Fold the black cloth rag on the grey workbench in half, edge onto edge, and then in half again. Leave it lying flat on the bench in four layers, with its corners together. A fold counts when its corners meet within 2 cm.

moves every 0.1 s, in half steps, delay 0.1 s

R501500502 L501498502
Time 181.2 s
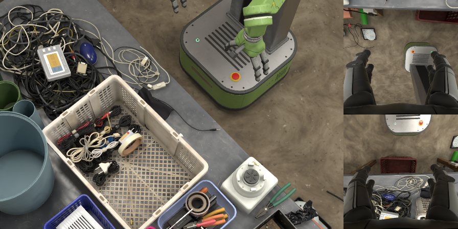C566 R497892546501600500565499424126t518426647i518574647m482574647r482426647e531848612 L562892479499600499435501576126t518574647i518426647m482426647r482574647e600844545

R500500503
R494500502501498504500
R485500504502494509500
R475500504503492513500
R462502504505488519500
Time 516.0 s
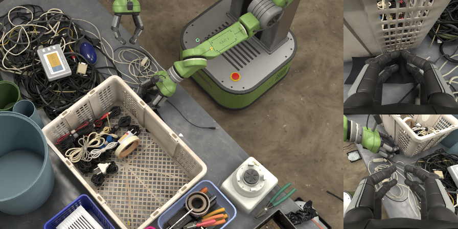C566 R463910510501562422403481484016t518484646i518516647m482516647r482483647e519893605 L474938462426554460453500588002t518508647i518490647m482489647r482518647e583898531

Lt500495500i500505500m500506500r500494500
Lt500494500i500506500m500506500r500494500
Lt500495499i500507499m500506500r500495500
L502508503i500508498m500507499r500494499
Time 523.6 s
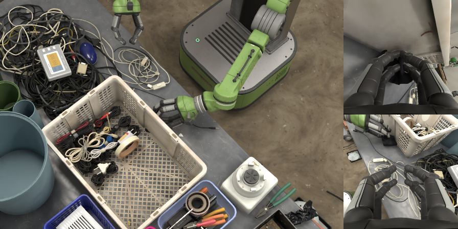C566 R463910509501563422403481484016t518484646i518516647m482516647r482483647e519893605 L488932443408534482462420547000t518503648i518493649m482494648r482510648e585897520

L503500498504498505500
hold
L501498502500500500500
hold
hold
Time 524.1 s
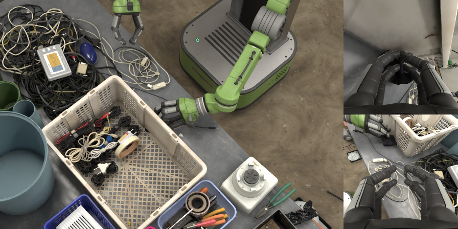C566 R463910509501563422403481484016t518484646i518516647m482516647r482483647e519893605 L489933443407532481463418544000t518503648i518493649m482494648r482510648e585898519

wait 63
L500496500
L503492498t500490494i500518490m500516491r500483491
L508490494t500504497i500502495m500500496r500497496
L514490489500502500500t500515499i500489498m500488499r500508499
L518490484t500515499i500486499m500485499r500510499
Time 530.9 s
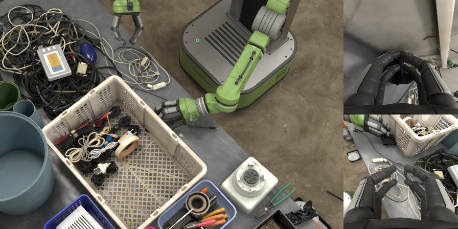C566 R463910509501563422403481484016t518484646i518516647m482516647r482483647e519893605 L489932442407532481463418544000t518505647i518494647m482494647r482510647e585898519

L521490478t500512501m500484501r500512501
L526490478497500500500i500493501m500492501r500506501
L530484477495500496500m500498500
L533478477491500492500m500501500
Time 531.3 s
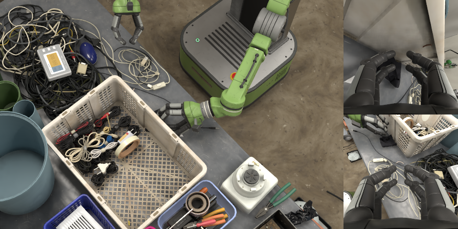C566 R463910509501563422403481484016t518484646i518516647m482516647r482483647e519893605 L493930438407532482463419545023t518520647i518481646m482479647r482521646e586897517

L536476477487502490500r500499500
L530482487481508489500
L520486497476514488500
L514490502474518490500
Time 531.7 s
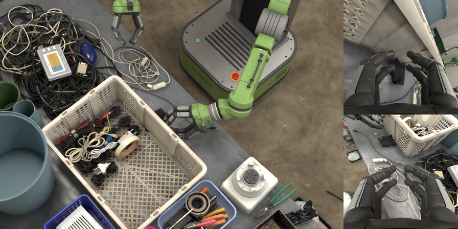C566 R463910509501563422403481484016t518484646i518516647m482516647r482483647e519893605 L500926433409536481459426553024t518520647i518480647m482480647r482520647e587895516

L512492503474520490500
L511492504473520488500
L511492504473520488500
L512490503473520488500
